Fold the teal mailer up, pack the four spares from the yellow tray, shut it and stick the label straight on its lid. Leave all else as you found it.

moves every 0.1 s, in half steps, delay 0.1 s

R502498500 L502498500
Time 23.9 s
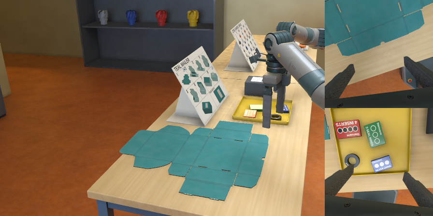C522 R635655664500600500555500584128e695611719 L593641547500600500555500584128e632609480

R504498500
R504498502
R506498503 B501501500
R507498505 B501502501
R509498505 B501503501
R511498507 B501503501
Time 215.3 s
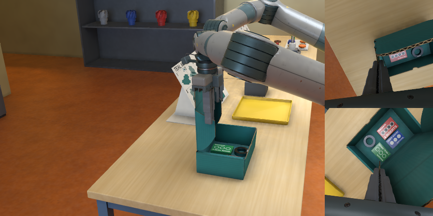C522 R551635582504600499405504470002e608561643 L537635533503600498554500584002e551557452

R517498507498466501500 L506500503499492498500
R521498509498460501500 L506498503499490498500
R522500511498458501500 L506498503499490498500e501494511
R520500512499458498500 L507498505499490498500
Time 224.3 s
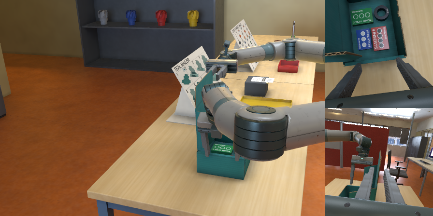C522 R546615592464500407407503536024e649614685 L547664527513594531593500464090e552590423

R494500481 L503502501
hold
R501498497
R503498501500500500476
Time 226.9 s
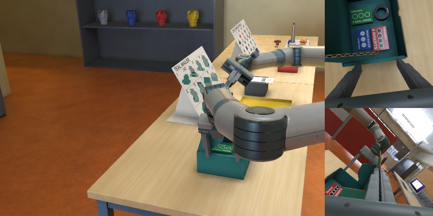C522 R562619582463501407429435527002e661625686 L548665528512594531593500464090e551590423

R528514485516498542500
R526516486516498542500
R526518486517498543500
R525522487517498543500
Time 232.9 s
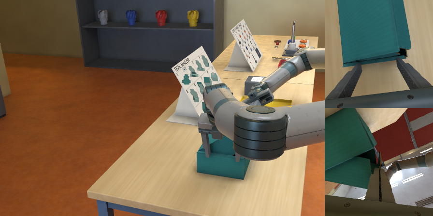C522 R580649575464500407581451469002e670629687 L548665528512594531594500465090e551590423

R497526495512502527500
R497520495510502522500
R497512495
R495506496
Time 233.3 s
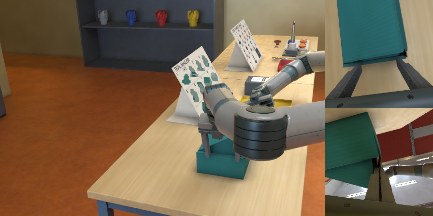C522 R581653575464500407587463467002e671632687 L547665528512594531594500465090e551590423

hold
hold
L505508502
L505512504
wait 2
R494502497502502504500
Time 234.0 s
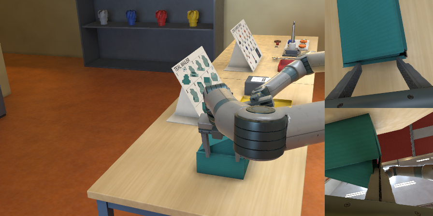C522 R581653575464500407587464467002e671632686 L547665528512594532594500465090e551590423

R494504497
R491506496
R489506497502504504500
R487506498
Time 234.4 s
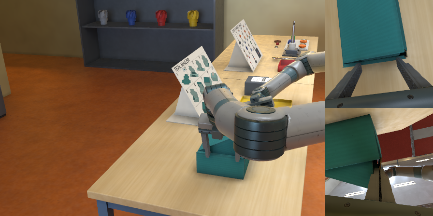C522 R581654575464500407588466467002e671633686 L547665528512594532594500465090e551590423

R486504499504504503500
hold
L506512503
hold
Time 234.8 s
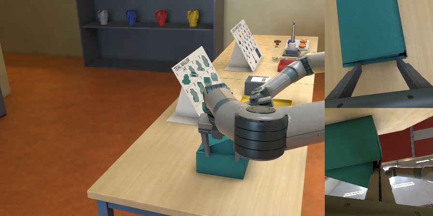C522 R580654575464500407588467466002e671633686 L547665528511594532594500465090e551590423

hold
R489502497501504502500
R486502499
R484502500502504504500e488498499
R484502500
R486502499
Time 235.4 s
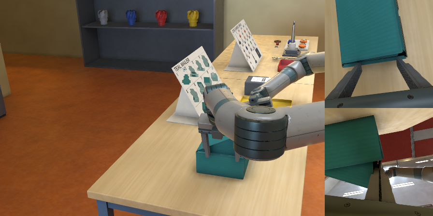C522 R579654576464500407589468466002e670633686 L547665528511594532594500465090e551590423

hold
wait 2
R491504496503504501500
R491506496503504505500
R493510495504504507500
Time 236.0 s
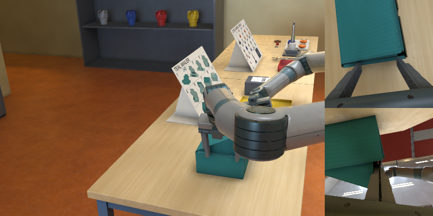C522 R579654576464500407589469466002e670633686 L547665528511594532594500466090e551590423

R494512494505504509500
R494514494505504509500
R494514494505504509500
R494514494505504509500
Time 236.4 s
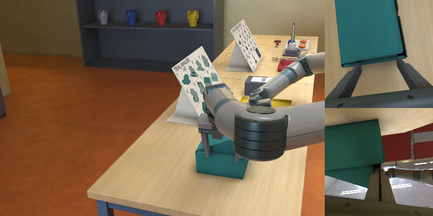C522 R579656576464499407590474466002e670635686 L547665528511594532594500466090e551590423

R494514494504504507500
R493514495505504504500
R493512495504504503500
R493510495
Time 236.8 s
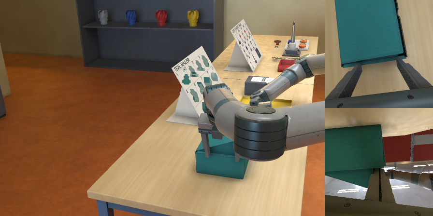C522 R580658576464499407591479465002e671636685 L547665528511594532594500466090e551590423

R493508495
hold
hold
hold
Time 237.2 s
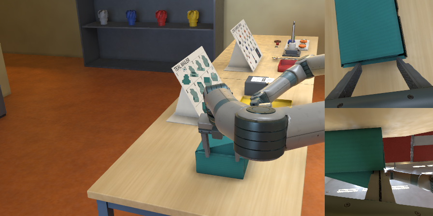C522 R580659575464499407591479465002e671637685 L547665528511594532594500466090e551590423

L506506499
L505496497
L503480494
L503462489498502501471
L500444487496500502500
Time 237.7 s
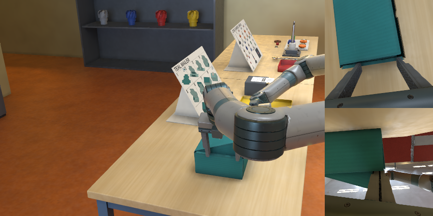C522 R578660575463499407591478464002e670637685 L547662527512594531594500465081e552589423

L501432488495498503460e505458502
L506430499490496503474
L513430511487496505473
L524438528484498504500
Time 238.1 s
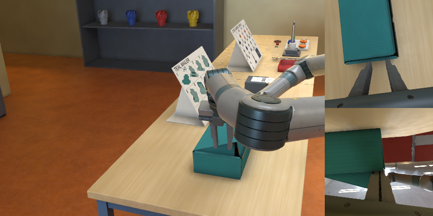C522 R579660575463500407591478464002e671637685 L548651527509596527594500466014e552581424

L534448541482498505486
L539466552481500506500
L541484555481500508500e475450602
L536500553485500506500
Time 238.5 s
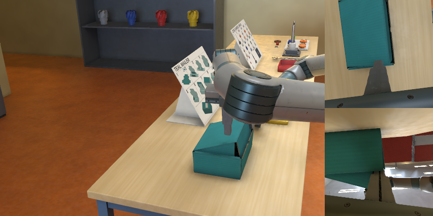C522 R579660575463500407591478464002e670637685 L554644535506599516594500467000e548572439

L529514550488500504500
L519522540492500502500
L513528529495500503500
L508528514
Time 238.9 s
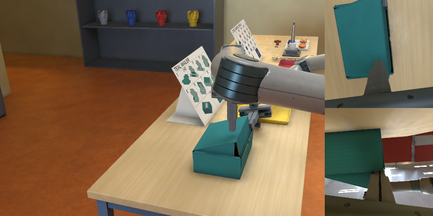C522 R579660575463500407591478464002e670637685 L558647543504599510594500467000e545570452

L506526506
L504520500
L502514499
L501508497
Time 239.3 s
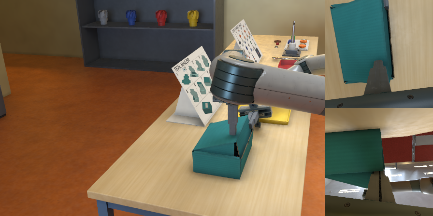C522 R579660575463500407591478464002e671637685 L558651544503599510594500467000e544572454

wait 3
L501504497
R502496499 L501506497500500500500
R504496498 L501508497
R505494497501502502514 L503508496
